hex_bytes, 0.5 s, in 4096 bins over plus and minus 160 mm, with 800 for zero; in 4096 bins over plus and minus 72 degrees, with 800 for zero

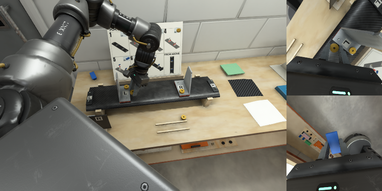R 668 614 4, 0 100 0, -35 0 -94, 31. L -52 534 444, -29 94 -19, -55 0 84, 27. Base. Head 36 52. Camera 679, 0 79 62, 100 0 0

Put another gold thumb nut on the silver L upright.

800800800800800800FDE81A81E80D82B800790FFF800800800800800
